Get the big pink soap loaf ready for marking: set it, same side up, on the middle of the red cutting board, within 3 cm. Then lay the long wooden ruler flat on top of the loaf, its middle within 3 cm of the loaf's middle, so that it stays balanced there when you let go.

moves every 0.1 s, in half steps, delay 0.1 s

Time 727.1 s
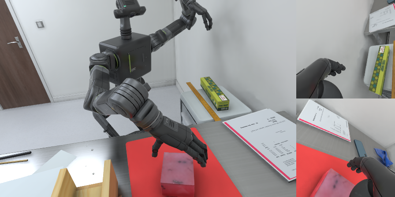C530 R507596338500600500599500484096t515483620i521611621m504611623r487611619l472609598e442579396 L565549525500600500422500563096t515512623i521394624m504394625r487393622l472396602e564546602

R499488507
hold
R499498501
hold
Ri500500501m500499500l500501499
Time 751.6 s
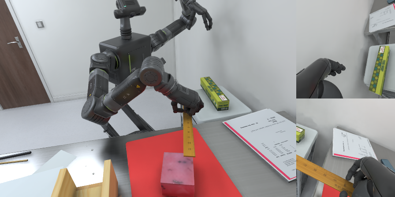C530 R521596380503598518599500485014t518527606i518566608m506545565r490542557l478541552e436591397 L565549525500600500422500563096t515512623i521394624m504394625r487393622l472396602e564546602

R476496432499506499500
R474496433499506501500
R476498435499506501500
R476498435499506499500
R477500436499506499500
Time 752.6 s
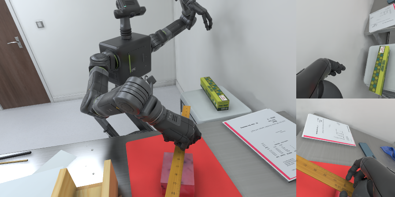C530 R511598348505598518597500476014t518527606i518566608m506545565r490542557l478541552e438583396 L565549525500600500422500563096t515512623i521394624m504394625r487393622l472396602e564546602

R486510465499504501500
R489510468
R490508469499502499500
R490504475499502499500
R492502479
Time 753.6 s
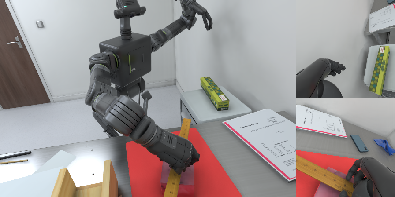C530 R507602335505598517596500472014t518527606i518566608m506545565r490542557l478541552e445575396 L565548525500600500422500563096t515512623i521394624m504394625r487393622l472396602e564546602

hold
hold
hold
hold
hold
R499496504
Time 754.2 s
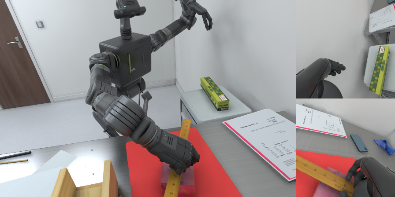C530 R507602335505598517596500472014t518527606i518566608m506545565r490542557l478541552e445574396 L565548525500600500422500563096t515512623i521394624m504394625r487393622l472396602e564546602

hold
hold
hold
R499502501
R500506500
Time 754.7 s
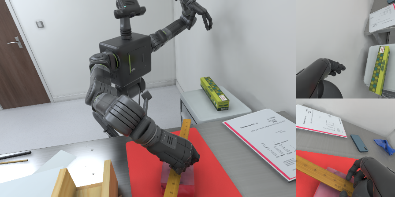C530 R507602335505598517596500472014t518527606i518566608m506545565r490542557l478541552e445575396 L565548525500600500422500563096t515512623i521394624m504394625r487393622l472396602e564546602

R501510501
R501510501
R500512503
R499510501
R499508501
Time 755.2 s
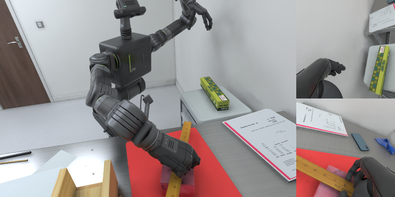C530 R507606335505598517596500472014t518527606i518566608m506545565r490542557l478541552e445577396 L565549525500600500422500563096t515512623i521394624m504394625r487393622l472396602e564546602

R499506501
R500504503
R499502501
hold
R499500501
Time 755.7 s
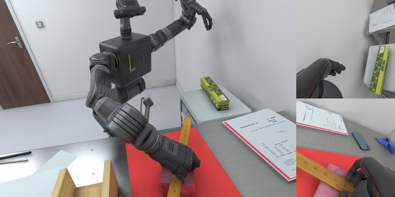C530 R507607335505598517596500472014t518527606i518566608m506545565r490542557l478541552e444578396 L565548525500600500422500563096t515512623i521394624m504394625r487393622l472396602e564546602

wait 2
Rt499501500i500497499
Rt500501500i500499500
Rt500499500i500501500
Rt500498500i500502500
Rt500497500i500503500
Rt500496501i500503500
Rt498492501i499507500m500499504r500500502l500499502
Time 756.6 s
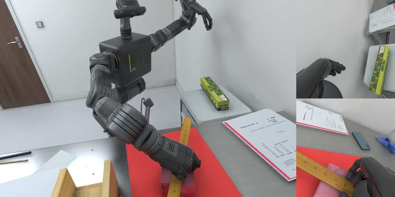C530 R507608335505598517596500472018t518524607i518569608m506545565r490542557l478541552e445578396 L565549525500600500422500563096t515512623i521394624m504394625r487393622l472396602e564546602

Rt498491501m500499506r500500504l500499504
Rt498493500m500500506r500499503l500499503
Rt498496499m500500505r500500502
Rt499498499r500498504l500500502
Rm500499502r500499505
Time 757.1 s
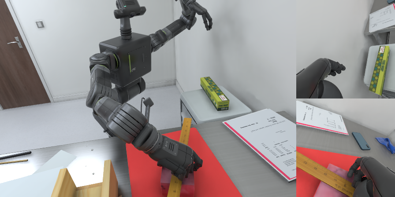C530 R507607335505598517596500472029t515516607i517575608m506544572r490542561l478540556e445578396 L565548525500600500422500563096t515512623i521394624m504394625r487393622l472396602e564546602

Rt500499499m500500501r500498503l501500502
Rm500500501r500500502l501500502
Rt501500499
R499496501
R499488501t501500499l500499501
R501474501t500500499
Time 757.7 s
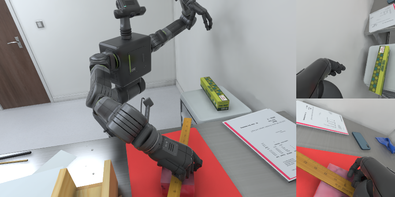C530 R507607335505598517596500472028t516517607i517575608m506544574r490540566l478539559e445577396 L565549525500600500422500563096t515512623i521394624m504394625r487393622l472396602e564546602

R501458501t500501500
R496446504497502500500t500501500
R489436509496504502500
R480432517494504503500
R474432522492506503500
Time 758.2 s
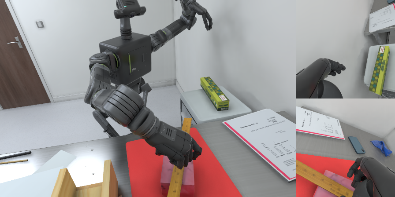C530 R505593336504599514595500470026t516518606i517575608m506544574r490540566l478539560e443573395 L565548525500600500422500563096t515512623i521394624m504394625r487393622l472396602e564546602

R467436527490508502500
R463440531490510502500
R459444533492512503500
R456446530493512505500
R452450529494512503500e453492498
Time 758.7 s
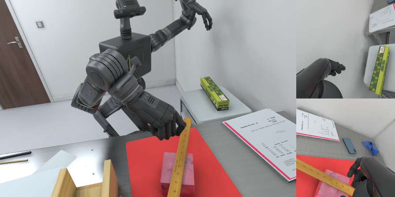C530 R497579342503600506592499462026t516518606i517575608m506544574r490540566l478539560e432575394 L565548525500600500422500563096t515512623i521394624m504394625r487393622l472396602e564546602

R449456529494512503500
R449464529494512503500
R454470526497510503500
R466478520499508501500
R479484514
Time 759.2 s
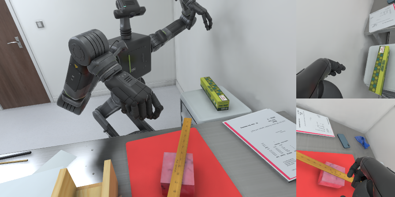C530 R484570349501600501588500453026t516518606i517575608m506544574r490540566l478539560e420575394 L565548525500600500422500563096t515512623i521394624m504394625r487393622l472396602e564546602

R489492509499502501500
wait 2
R499498501
hold
Rt499495503i499506503
R499496501t499490511i499511512
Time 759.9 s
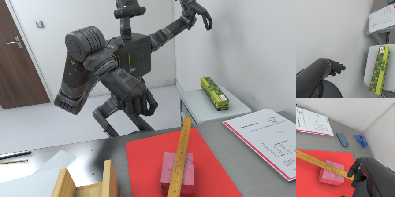C530 R482569350500600500587500451027t516518607i517575608m506544574r490540566l478539560e418574394 L565548525500600500422500563096t515512623i521394624m504394625r487393622l472396602e564546602

Rt500488515i499514516
Rt498484513i500516512
Rt500483506i500515504
Rt503484501i500512500
Rt501491499
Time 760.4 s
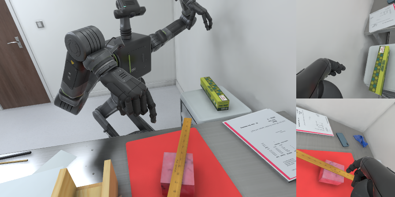C530 R482568350500600500587500451063t515494624i515601625m506544574r490540566l478539560e418574394 L565548525500600500422500563096t515512623i521394624m504394625r487393622l472396602e564546602

Rt499496499i500503499
hold
hold
hold
hold
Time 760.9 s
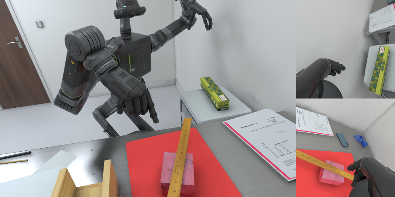C530 R482568350500600500587500451071t515488623i515604624m506544574r490540566l478539560e418574394 L565548525500600500422500563096t515512623i521394624m504394625r487393622l472396602e564546602

hold
hold
hold
hold
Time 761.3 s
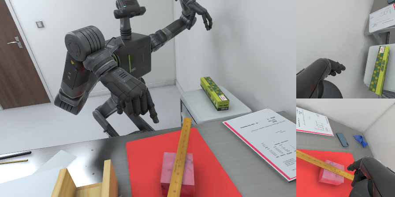C530 R482568350500600500587500451071t515488623i515604624m506544574r490540566l478539560e418574394 L565548525500600500422500563096t515512623i521394624m504394625r487393622l472396602e564546602

hold
hold
hold
hold
hold
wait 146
done
